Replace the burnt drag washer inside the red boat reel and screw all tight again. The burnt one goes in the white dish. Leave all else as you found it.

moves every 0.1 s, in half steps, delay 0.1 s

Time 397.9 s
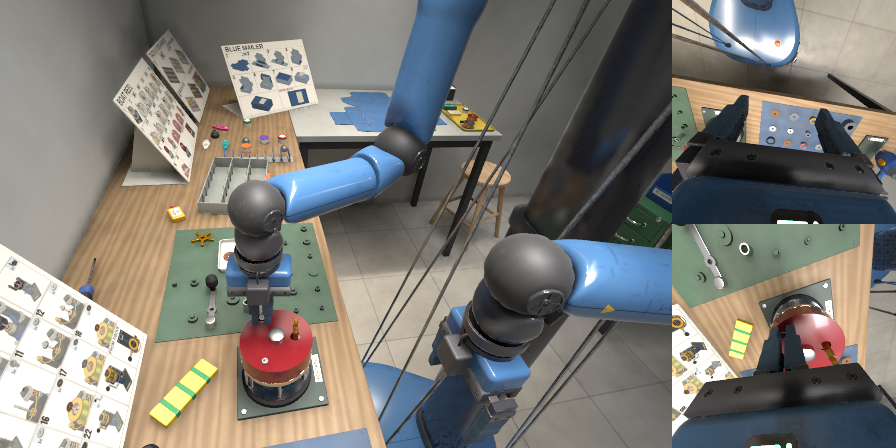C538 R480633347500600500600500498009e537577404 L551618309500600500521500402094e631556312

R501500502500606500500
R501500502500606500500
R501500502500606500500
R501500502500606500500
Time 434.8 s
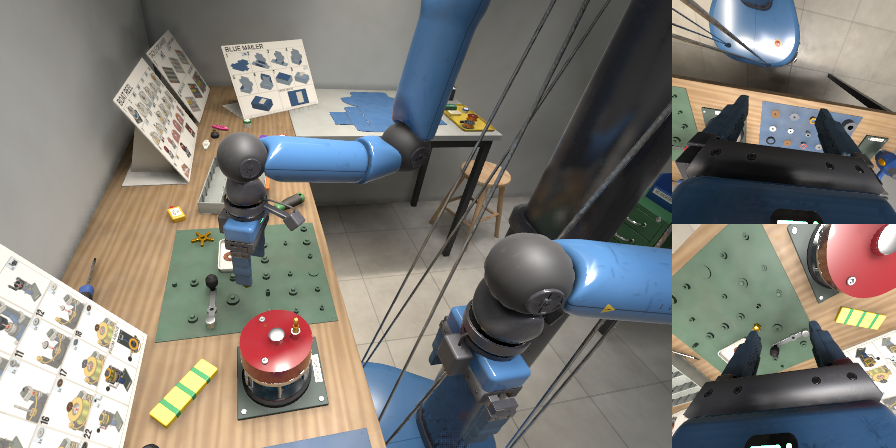C538 R470629374500600500485500401068e541578411 L551618309500600500521500402094e631556312

R436528584501524502500
R436528584501526502500
R436528584501526502500
R435528585501526502500
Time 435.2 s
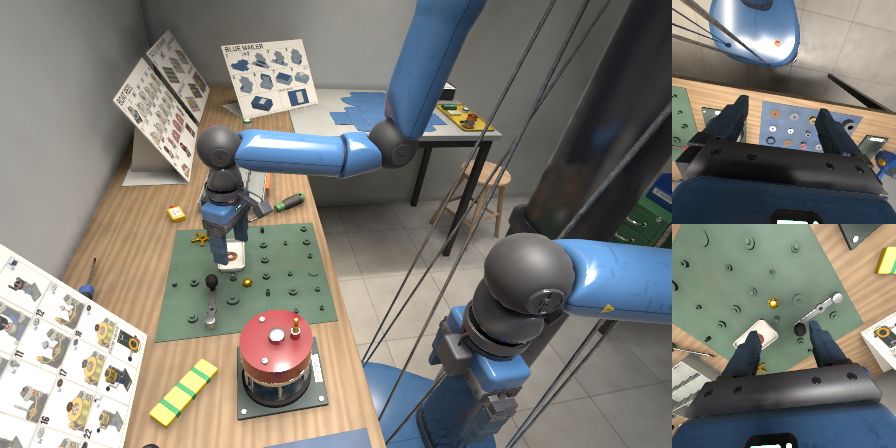C538 R454636395500600499464500407068e532576412 L551618309500600500521500402094e631556312

R435528585501526502500
R436528584501526502500
R436528584501526502500
R436528584501524502500
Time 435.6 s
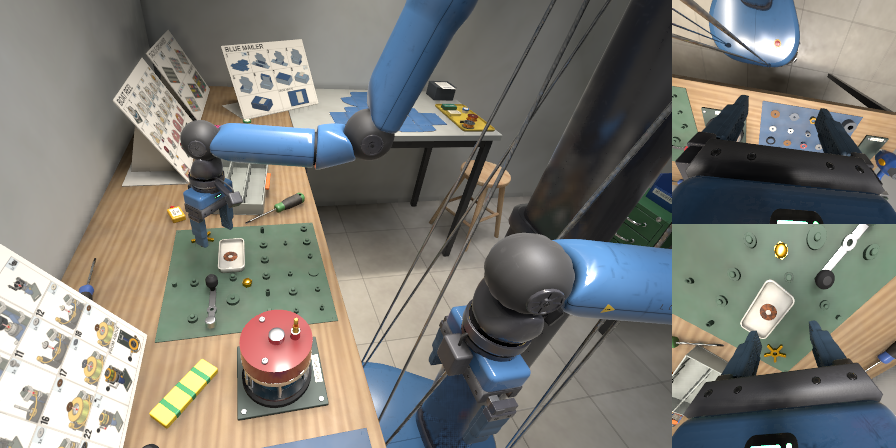C538 R442642411500600499448500414068e523574414 L551618309500600500521500402094e631556312

R438530580501524502500
R443534573501522502500
R463536547501514502500
R482534519501506502500
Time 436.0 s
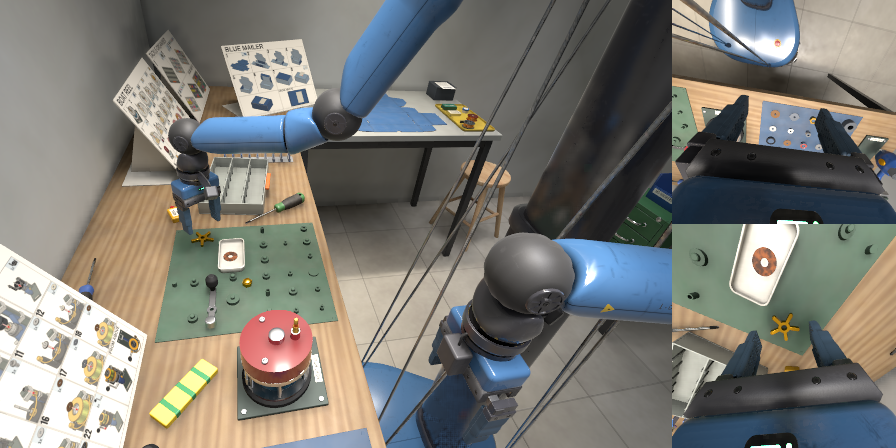C538 R429649428500600500435500424068e507568419 L551618309500600500521500402094e631556312

R495520504
hold
R500498500500500500500
hold
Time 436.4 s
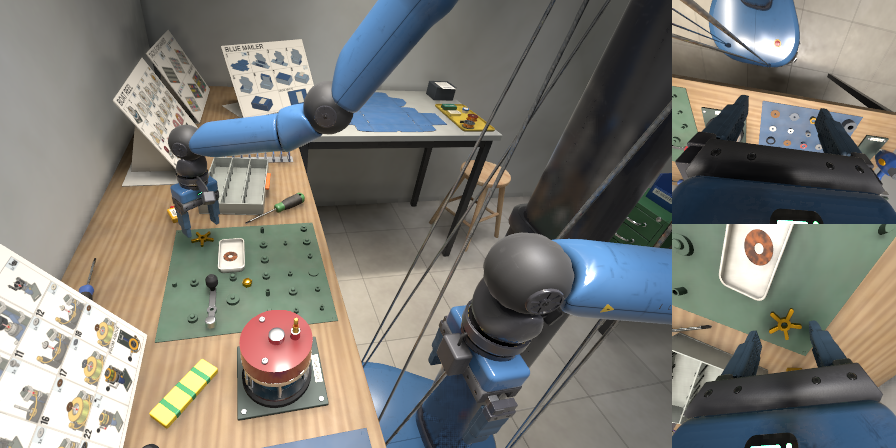C538 R428653429500600500434500425068e503565421 L551618309500600500521500402094e631556312

hold
hold
hold
R500502497
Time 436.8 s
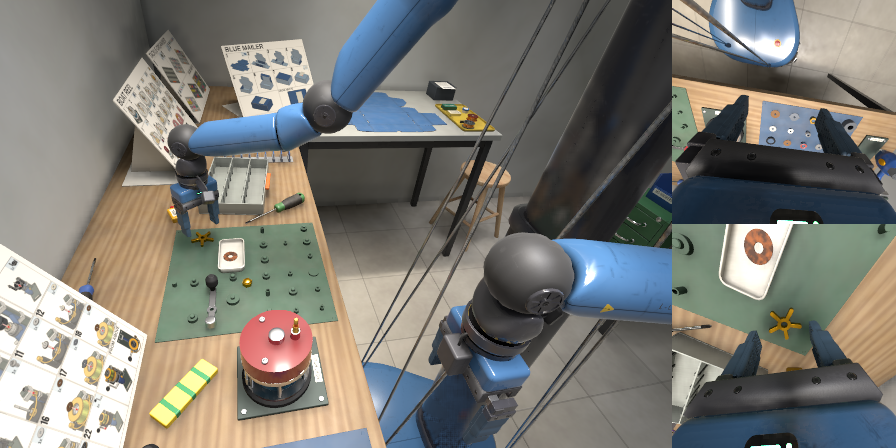C538 R428653429500600500434500425068e502565421 L551618309500600500521500402094e631556312

hold
R500500500
hold
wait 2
R500518500
